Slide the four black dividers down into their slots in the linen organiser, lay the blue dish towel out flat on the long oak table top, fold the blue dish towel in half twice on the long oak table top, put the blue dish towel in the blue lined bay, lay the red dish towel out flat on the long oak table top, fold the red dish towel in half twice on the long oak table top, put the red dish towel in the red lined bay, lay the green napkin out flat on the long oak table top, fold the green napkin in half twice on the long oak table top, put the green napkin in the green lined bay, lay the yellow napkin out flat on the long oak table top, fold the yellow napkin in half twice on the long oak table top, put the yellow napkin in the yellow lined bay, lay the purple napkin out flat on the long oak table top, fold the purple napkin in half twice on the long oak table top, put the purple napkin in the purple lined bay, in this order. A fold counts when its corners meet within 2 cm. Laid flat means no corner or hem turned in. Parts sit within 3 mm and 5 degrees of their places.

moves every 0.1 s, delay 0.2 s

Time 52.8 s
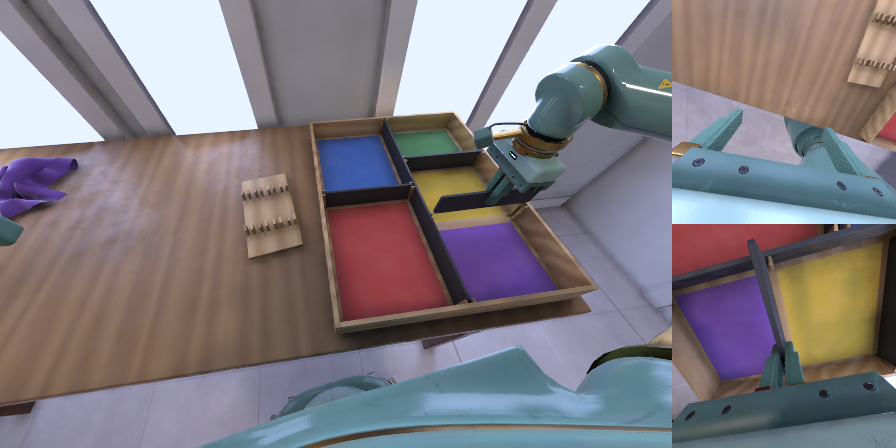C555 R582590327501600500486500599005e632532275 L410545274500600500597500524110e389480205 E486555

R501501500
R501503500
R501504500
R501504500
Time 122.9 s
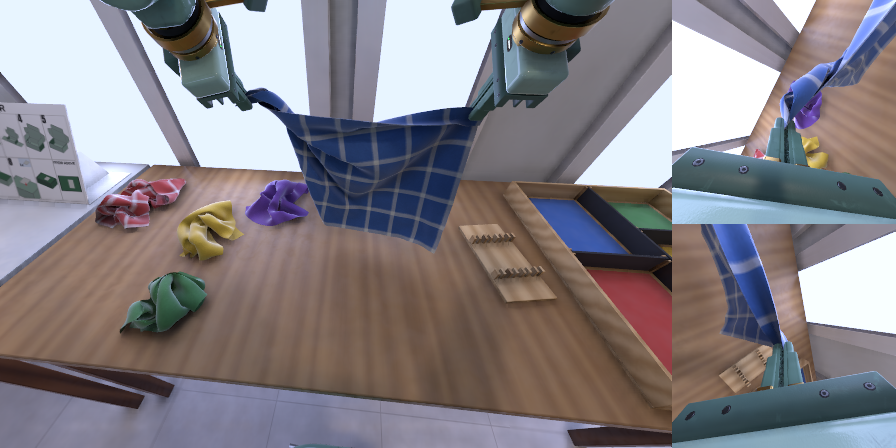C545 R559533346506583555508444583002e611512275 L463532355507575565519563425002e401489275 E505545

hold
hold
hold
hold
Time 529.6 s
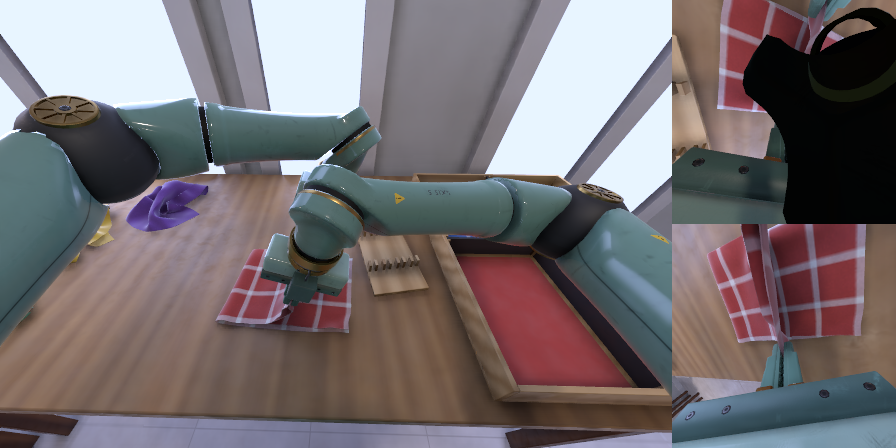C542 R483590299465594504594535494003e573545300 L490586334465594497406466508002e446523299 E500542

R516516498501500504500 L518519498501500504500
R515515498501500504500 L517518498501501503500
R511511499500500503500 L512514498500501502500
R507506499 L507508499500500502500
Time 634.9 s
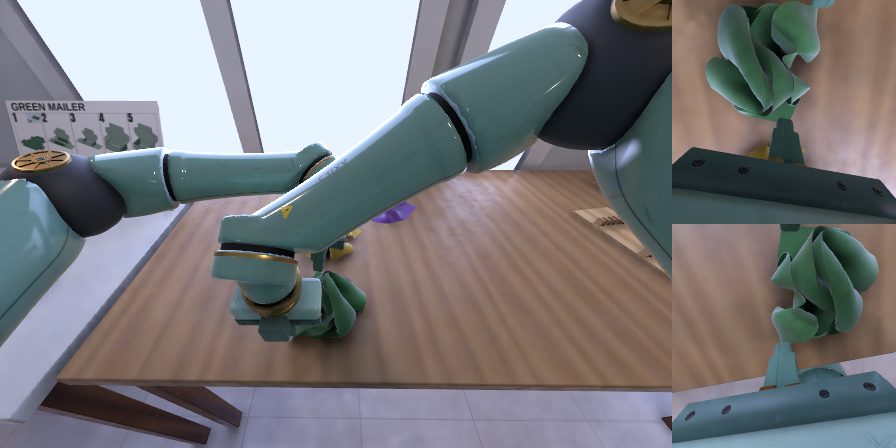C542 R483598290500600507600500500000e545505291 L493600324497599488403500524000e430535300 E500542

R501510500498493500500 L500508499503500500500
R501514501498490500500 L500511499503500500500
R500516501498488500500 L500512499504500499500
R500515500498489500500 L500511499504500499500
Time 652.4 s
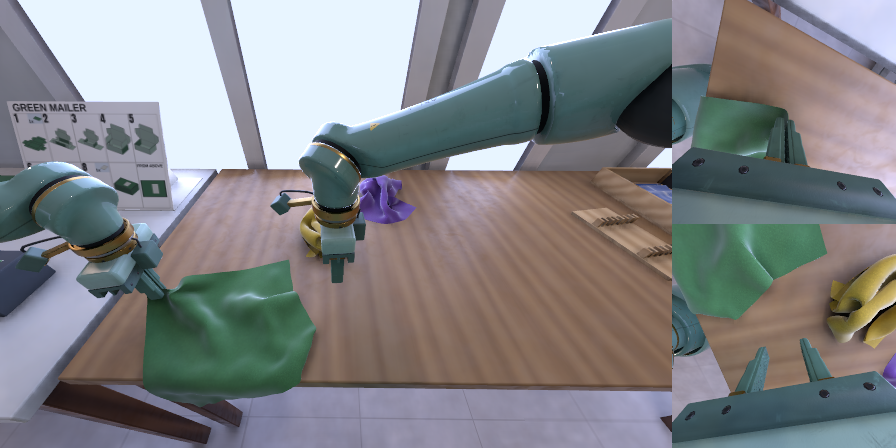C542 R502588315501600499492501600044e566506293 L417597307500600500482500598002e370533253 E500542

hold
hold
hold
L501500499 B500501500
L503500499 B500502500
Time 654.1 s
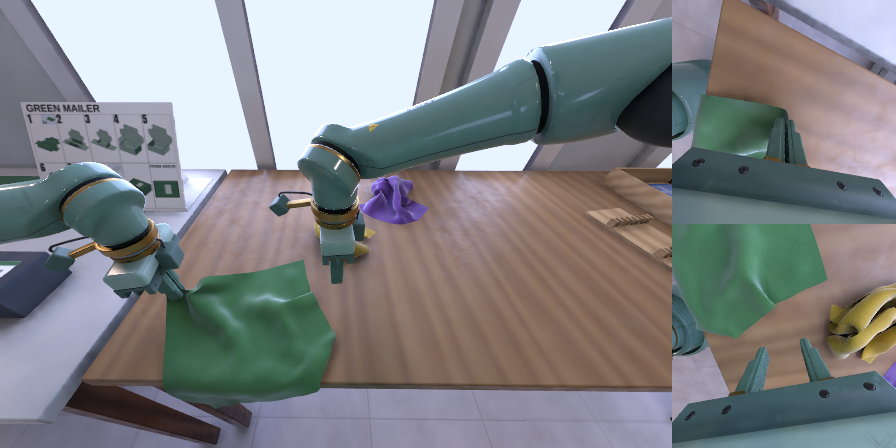C542 R502588315501600500492500600044e566506293 L428597307500600500482500598002e374531260 E500542

L516500498 B500517500
L516499499 B501516500
L516499499 B501516500
L516500499 B501516500
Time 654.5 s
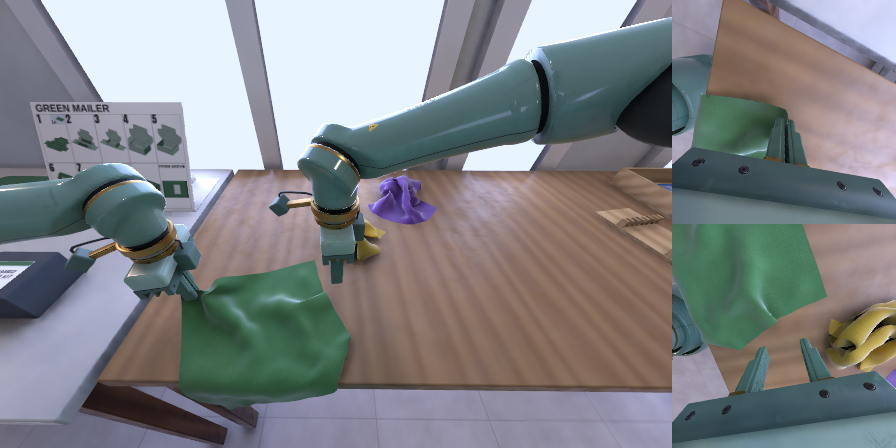C542 R502588315501600500492500600044e565506293 L435597306500600500482500598002e377530265 E500542

L515500499 B501515500
L515499499 B500515500
L514499499 B500514500
L512499499500501499500 B501512500
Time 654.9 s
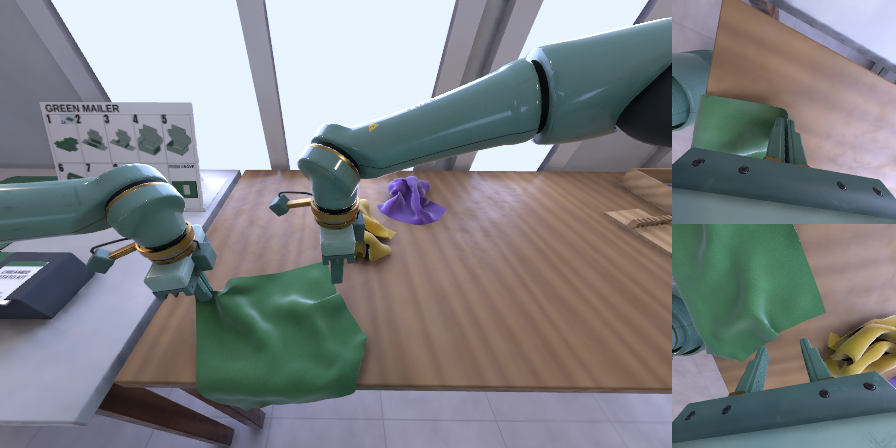C542 R502588315501600500492500600044e566506293 L442597306500600500482500598002e380530270 E500542

L512500499 B501511500
L511500499 B500511500
L509499499 B500509500
L507499499 B501507500
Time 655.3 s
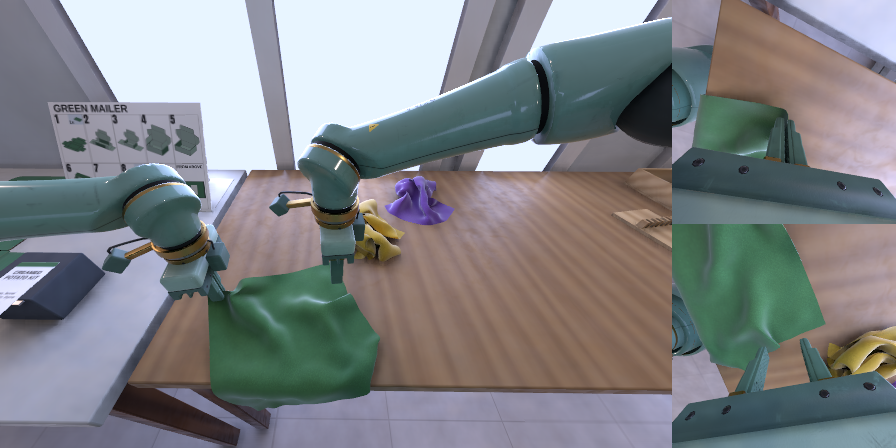C542 R502588315501600500492500600044e565506293 L447597306501600499483501599002e383530274 E500542

L506499500 B501506500
L504500500 B500504500
L502499499 B500502500
hold
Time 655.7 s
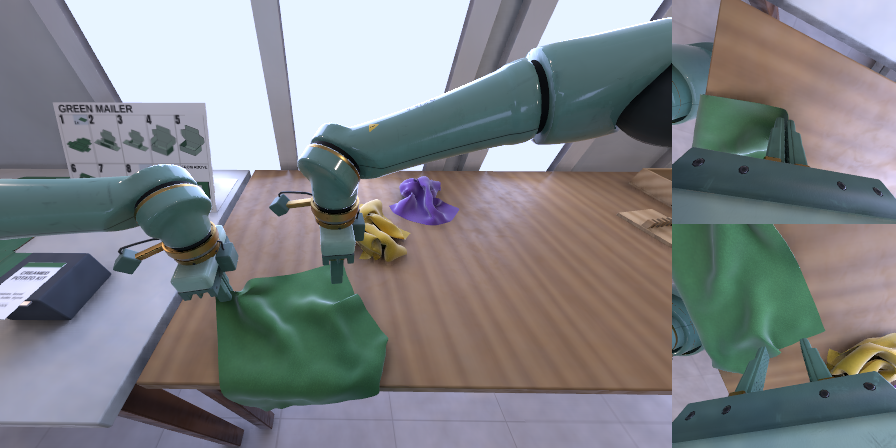C542 R502588315501600500492500600044e565506293 L451597306501600500483501599002e385530276 E500542

hold
R500500500
L500500499
hold
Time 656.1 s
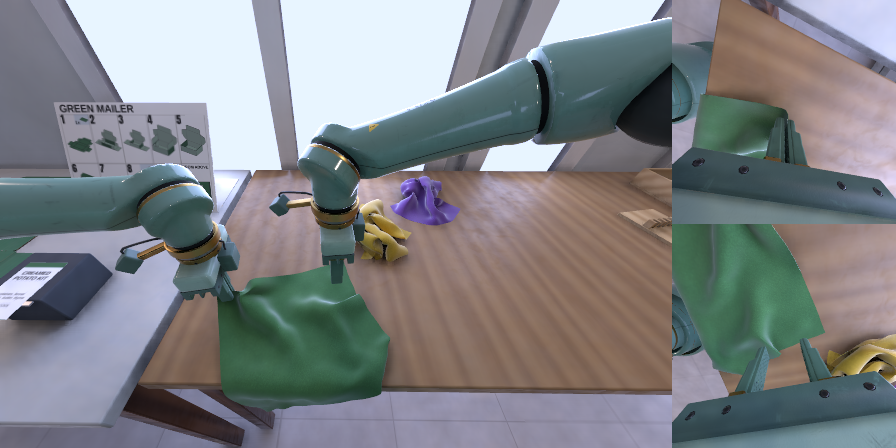C542 R502588315501600500492500600044e565506293 L451597306501600499483501599002e386530277 E500542

hold
R501501502500499500460
R501503506500498500460
R502507511500497500464
R503510515500496500500
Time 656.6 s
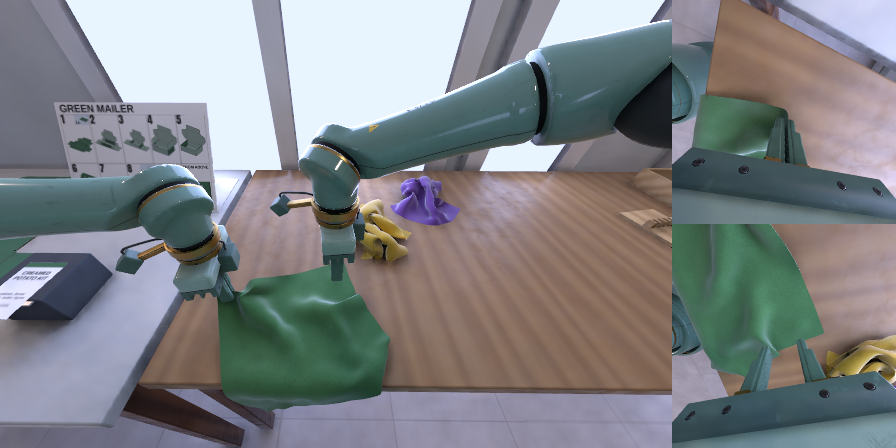C542 R502589316501600500490500600021e566507294 L451597306501600500483501599002e386530277 E500542

R504512518500495500500
R504513519500495500500
R503513518500495500500
R502513518501495500500
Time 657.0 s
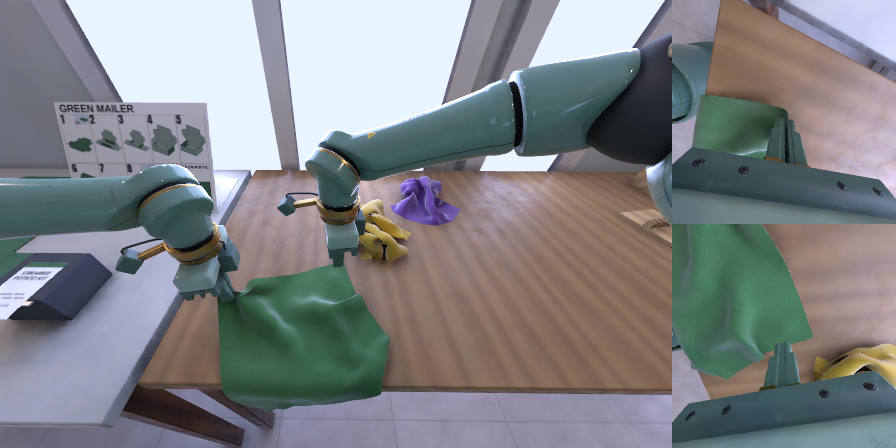C542 R503594323501600499484501599000e565511295 L451597306501600500483501599002e386530277 E500542

R501516515501496500500
R501519510500497500500
R500520506500498501500
R500519502
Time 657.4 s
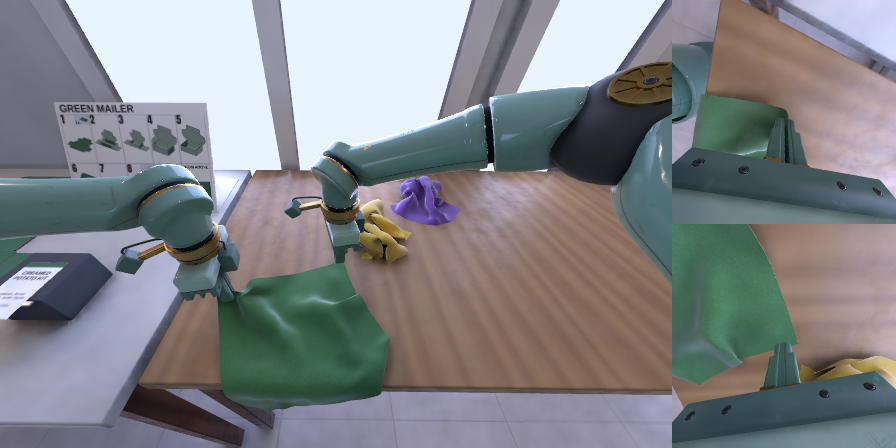C542 R504601330501600499478501597000e563517297 L451597306501600500483501599002e386530277 E500542

R500514500
R500508499
R500504499
hold
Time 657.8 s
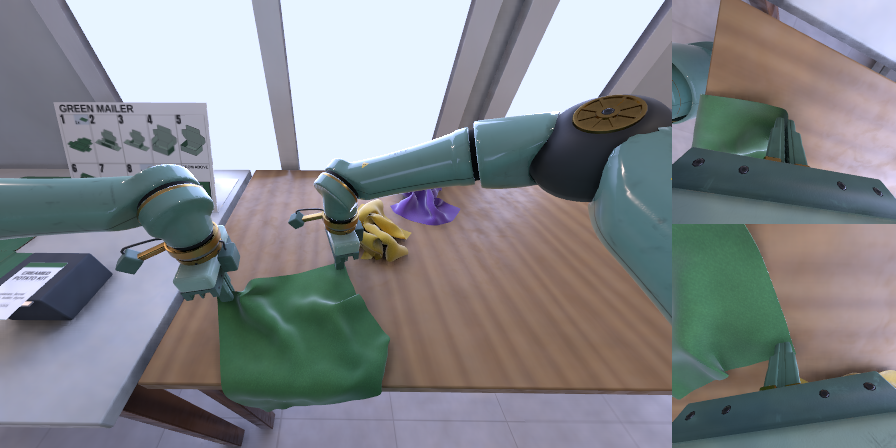C542 R504608331500600499476501597000e562522299 L451597306501600500483501599002e386530277 E500542

hold
R500503500 L499500502
R499503502500501500500 L497499505500501500500
R498503504500502500500 L495499509
R497503505500503500500 L494500513500502500500
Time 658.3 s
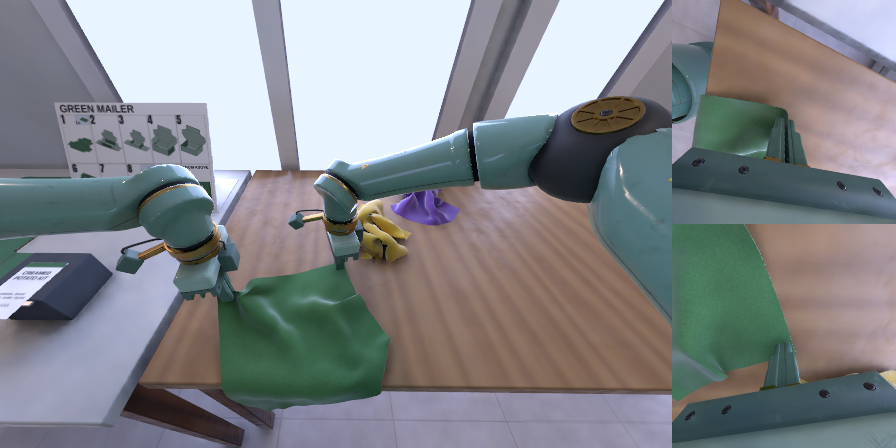C542 R504608331500600499476501597000e562523299 L451597306501600500483501599002e386530277 E500542

R497503505500503500500 L493501516
R497503506500503500500 L492501516501502501500
R497503507500504500500 L491501516501502501500
R497503507500504500500 L491501516500502500500
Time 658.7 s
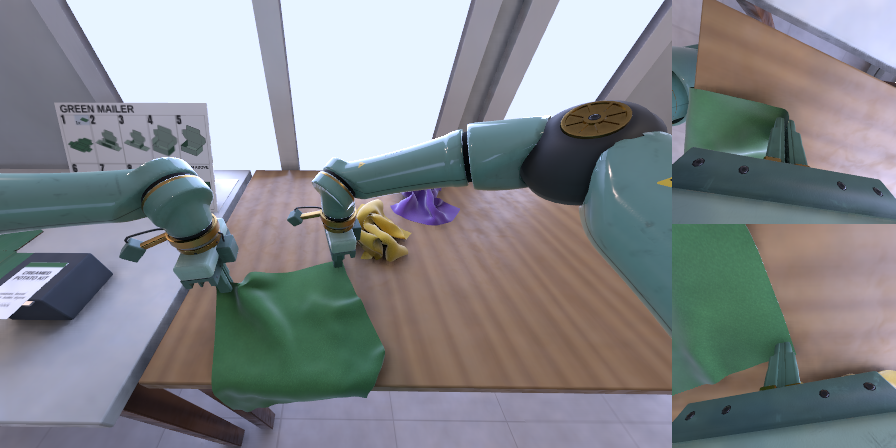C542 R503608333500600499480501598000e560524299 L448597311501600499485501599002e386530277 E500542

R497503507500503500500 L491502516500502500500
R498503507500503500500 L491502516
R499503507500504500500 L492502516500502500500
R499503507500503500500 L492503515499503500500
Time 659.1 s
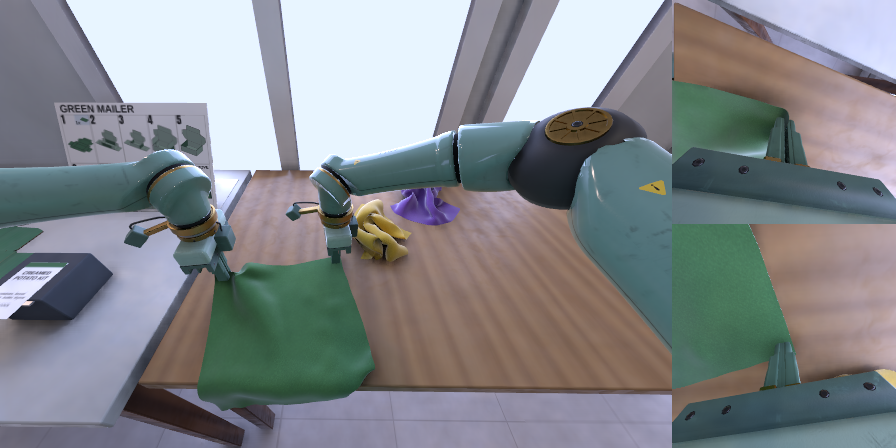C542 R502608336500600499485501599000e557525300 L444598318500600499488501599002e386530278 E500542

R498502507501503500500 L492504515498503500500
R498502508501503500500 L493505515497502500500
R498503508500503500500 L494505515497502500500
R499503508500503500500 L494505514497502500500
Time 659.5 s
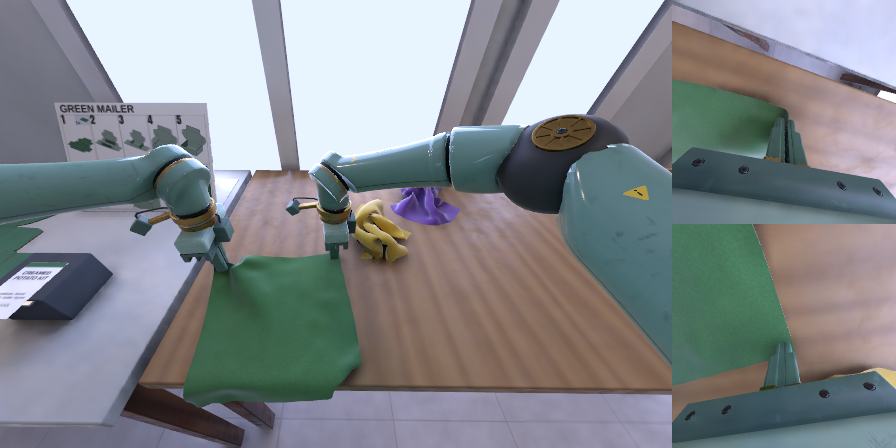C542 R501608339500600499490501599000e555526300 L441599325500600497492503600002e388531279 E500542

R499503507500503500500 L494505514498502500500
R498504507 L493505515498502500500
R498503507500502499500 L493505515497503500500
R499503507500503499500 L494505515497503500500
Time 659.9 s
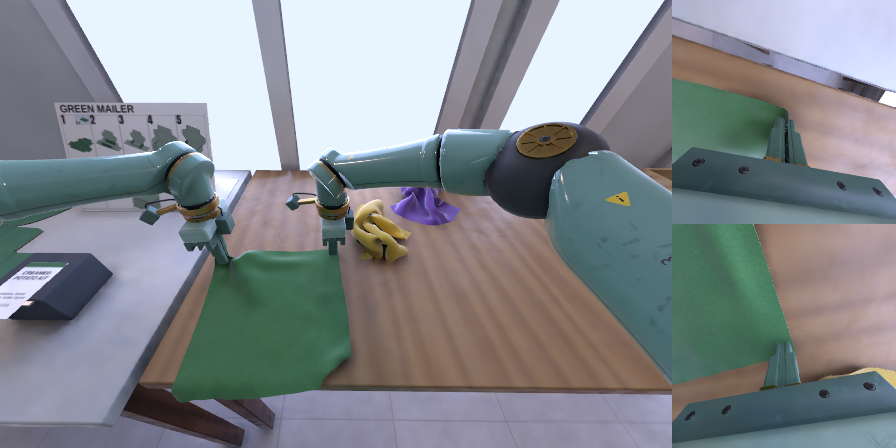C542 R500608343500600499494501600000e553528300 L438602332500600493495507600002e391532283 E500542

R499503507500503500500 L494505514497502500500
R499503507500503500500 L493505513498502500500
R499503505 L495504510499502500500
R499503503501501500500 L497502506499501500500
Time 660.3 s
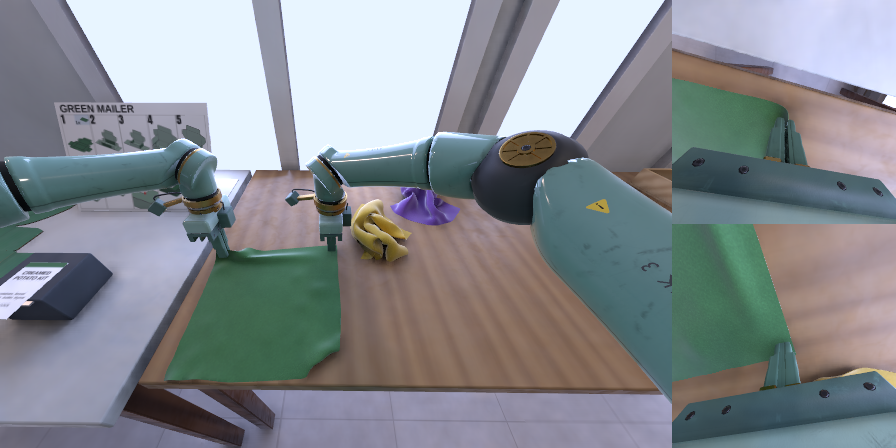C542 R499608346500600499498501600000e550530300 L435604338500599488499512599002e396533286 E500542

L499500503
hold
hold
hold
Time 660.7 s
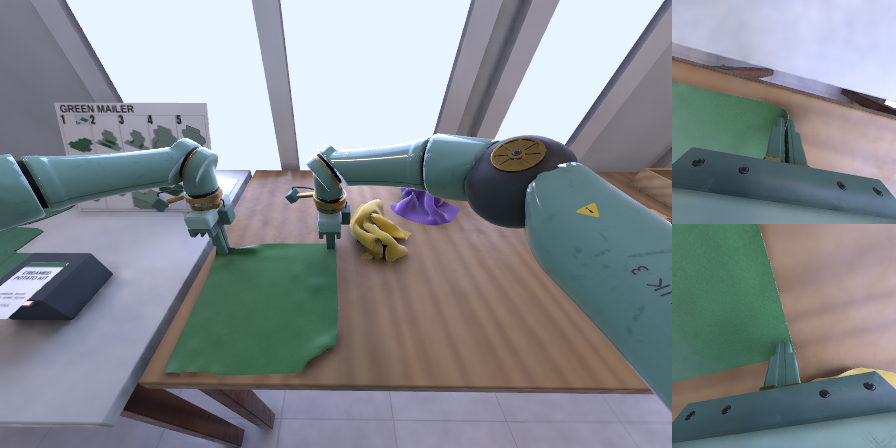C542 R499608347500600500500500600000e549531299 L434605341500599486500514599002e398534288 E500542

hold
hold
L499500501
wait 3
R500503499 L500501499501500500500
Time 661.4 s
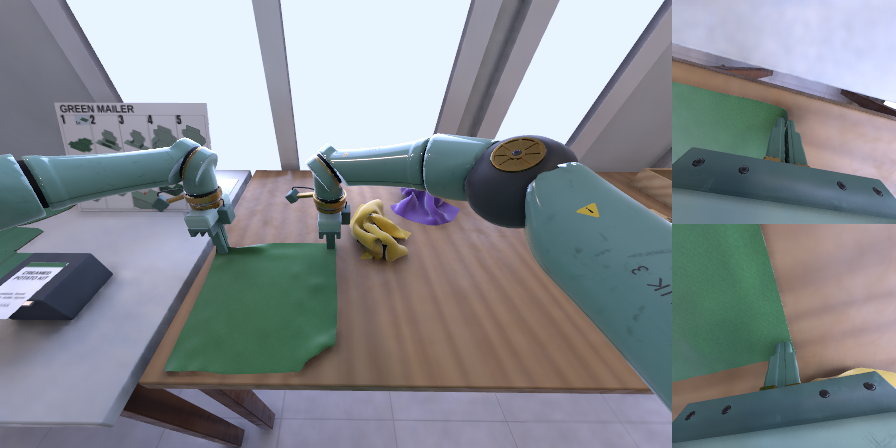C542 R499608347500600500500500600000e549531299 L433605341500599486500514599002e398534288 E500542

R500503497 L500502497503500500500
R500503493 L499503495504500500500
R500503489 L500503492505500500500
R501503486499500500500 L500502490
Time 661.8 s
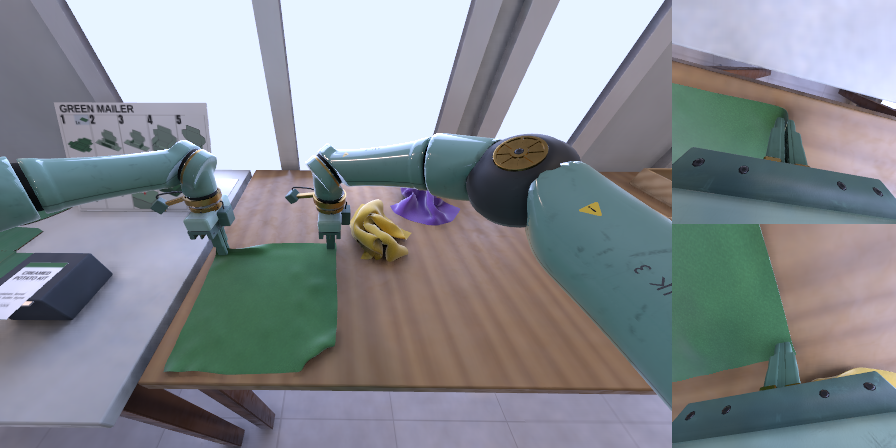C542 R499608347500600500500500600000e549530299 L433606340500599489500511599002e397534287 E500542

R501502485 L501501488
R500502485 L501500487
R500502485 L500500487
R501502484 L500499486
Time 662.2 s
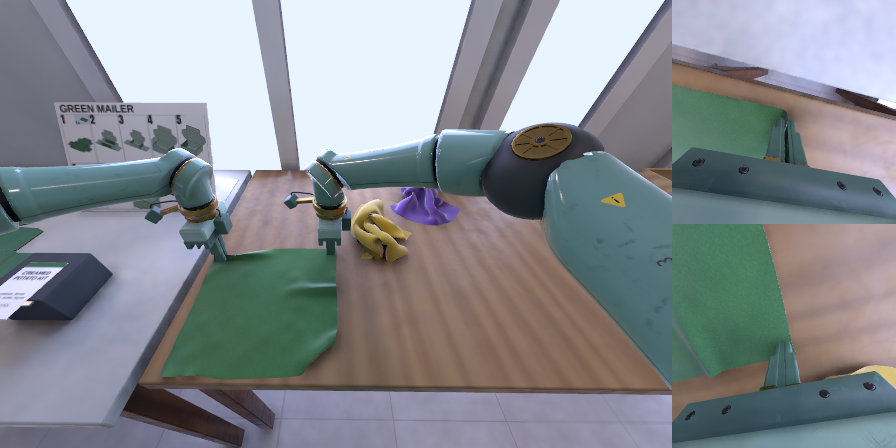C542 R499608342500600500500500600000e552528299 L434607336500600493500507600002e392534284 E500542

R501502485 L501499486
R501502485 L500499487
R501501485 L500500487
R501501485 L500500487
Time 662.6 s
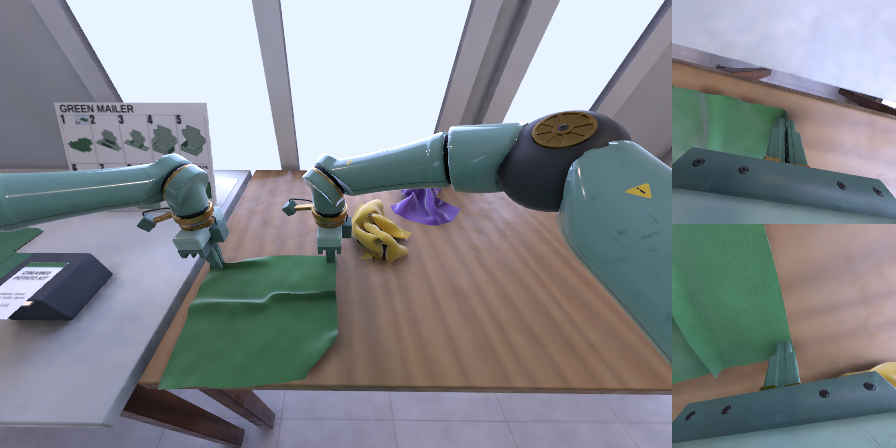C542 R499608336500600500500500600000e555525299 L434607330500600493500507600002e389534281 E500542

R500501486 L500500487
R500501486 L499500487
R500502486 L499500489
R500502489 L500500492
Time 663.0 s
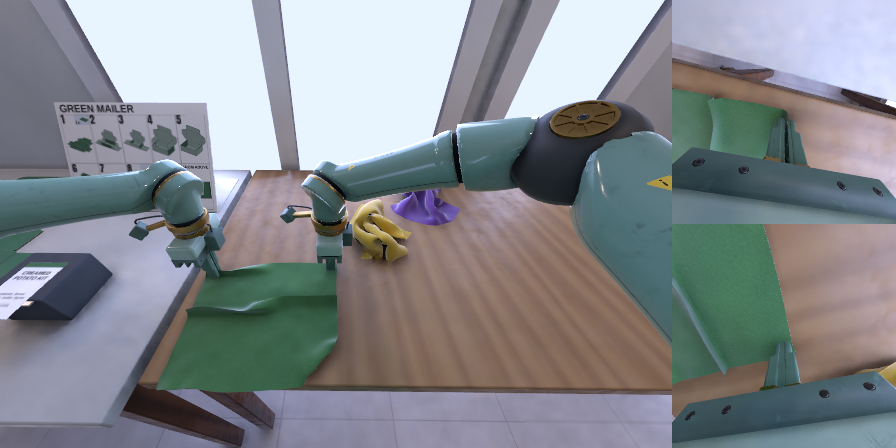C542 R499608330500600500500500600000e557523299 L434607325500600493500507600002e386534278 E500542

R500502492 L500500494
hold
hold
hold
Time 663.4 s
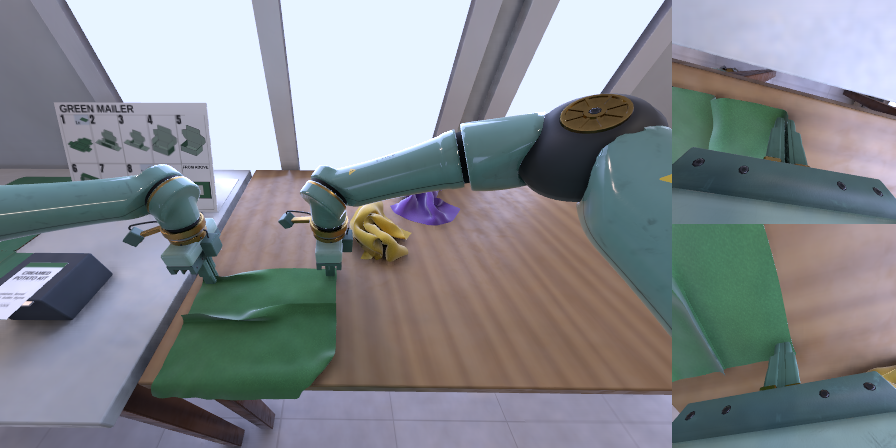C542 R499608327500600500500500600000e558522299 L433607321500600493500507600002e384534276 E500542

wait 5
R501502500 L500499502
R501502503 L500499505
R500502509 L500499510
R500501514 L500500514499500500500
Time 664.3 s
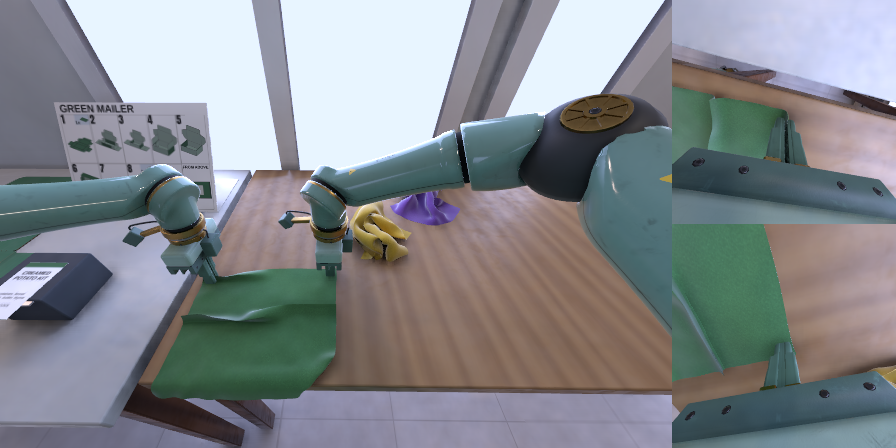C542 R499608327500600500500500600000e559522299 L433607322500600493500507600002e384534276 E500542

R501501517 L500500516498500500500
R501501518 L500499517
R501501518 L500498517499500501500
R501501517 L500499516
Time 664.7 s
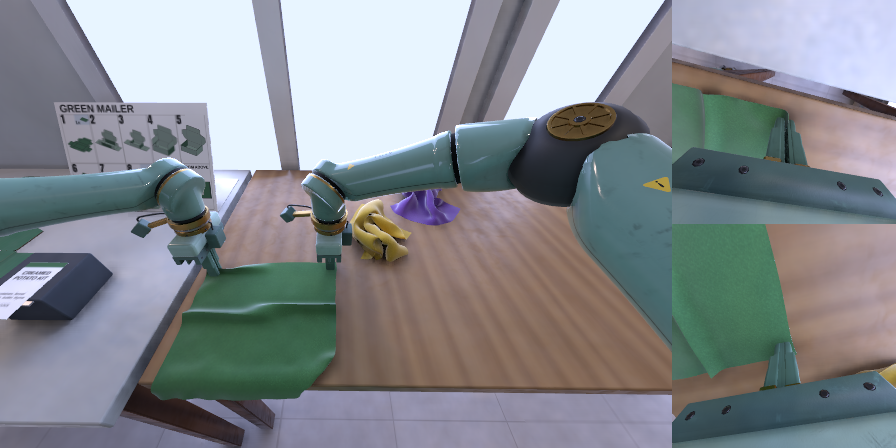C542 R499608332500600499500501600000e557524299 L433607327500600491500509600002e388534279 E500542

R501501517 L500499515499501500500
R500501518 L500499515498501500500
R500501517 L500499515
R501501516 L500499515499500500500
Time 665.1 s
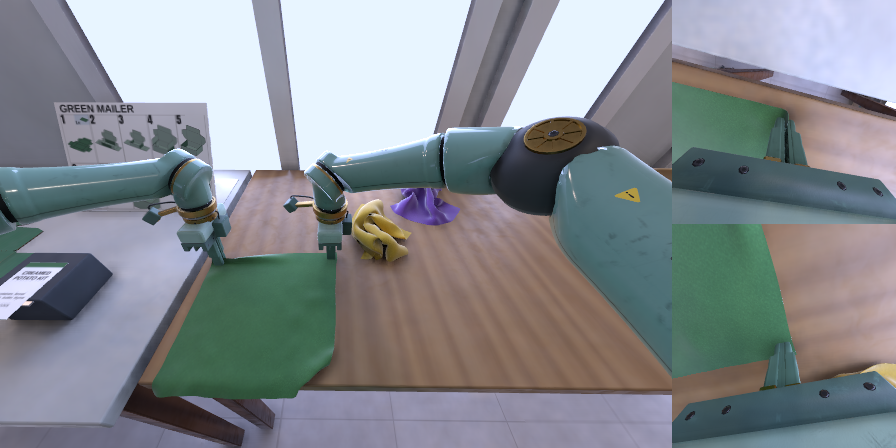C542 R499608340500600499500501600000e554527300 L433607335500599489500511599002e393534284 E500542

R501501512 L500499511
R500501508 L500499506
L500499503500500500500
hold
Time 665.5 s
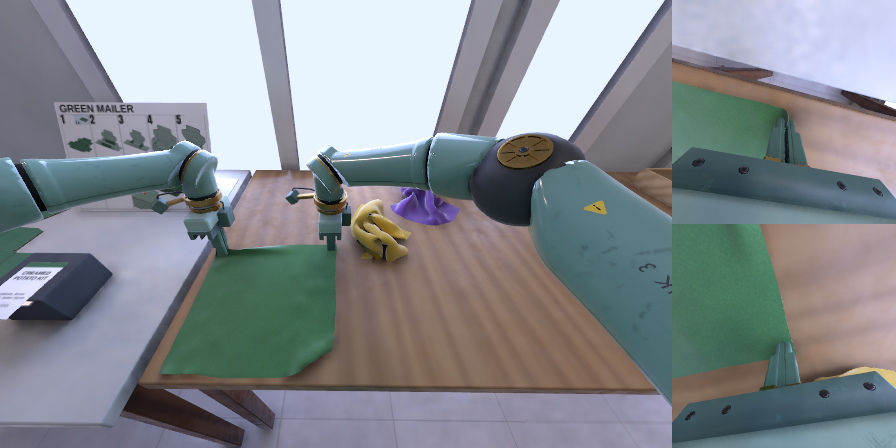C542 R499608346500600499500501600000e550531299 L433606341500599486500514599002e398534288 E500542

hold
hold
hold
B503500500
B506500500
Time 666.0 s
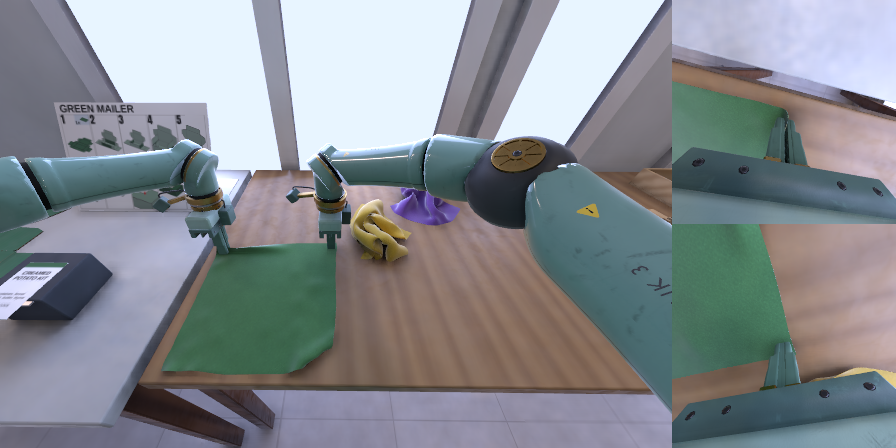C542 R499608347500600499500501600000e549531299 L433606342500599486500514599002e399534288 E500542

B508500500
B510500500
B513500500
B515500500
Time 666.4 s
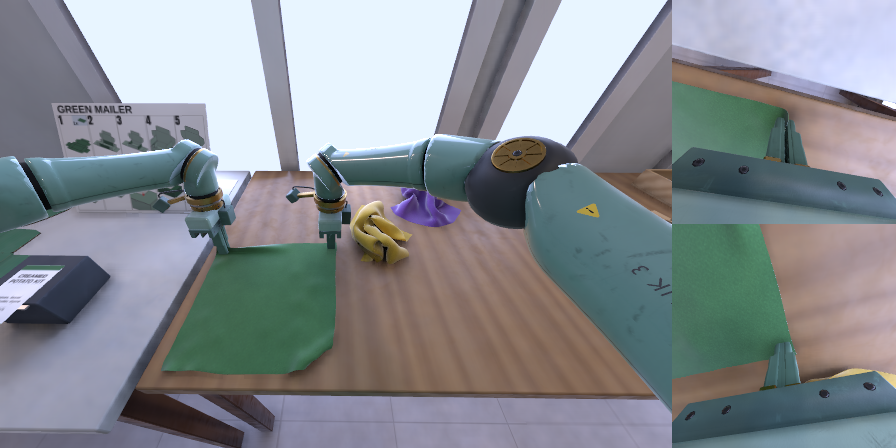C542 R499608347500600499500501600000e549531299 L433606342500599486500514599002e399534288 E500542

B516500500
B516500500
B516500500
B517500500
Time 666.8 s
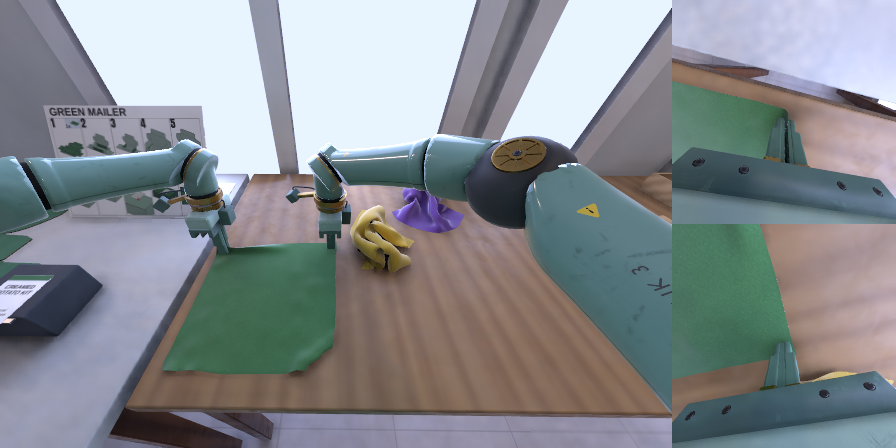C542 R499608347500600499500501600000e549531299 L433606342500599486500514599002e399534288 E500542

B516500501
B514500501
B512500500
B510500500
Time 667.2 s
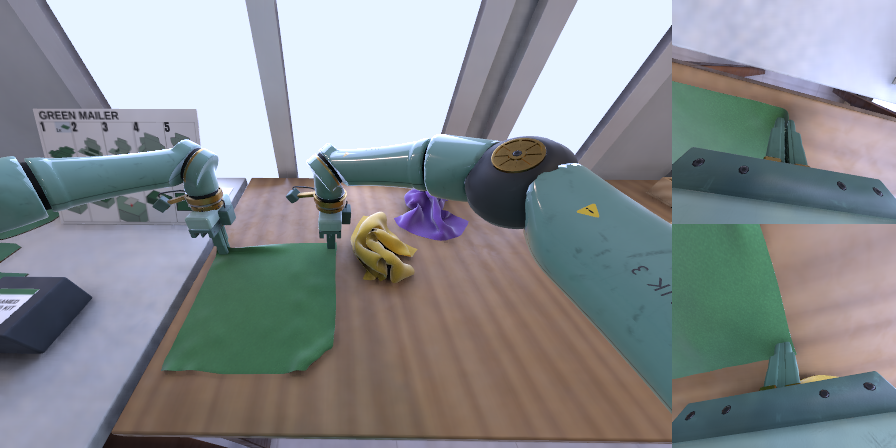C542 R499608347500600499500501600000e549531299 L433606342500599486500514599002e398534288 E500542

B508500500
B505500500
hold
hold
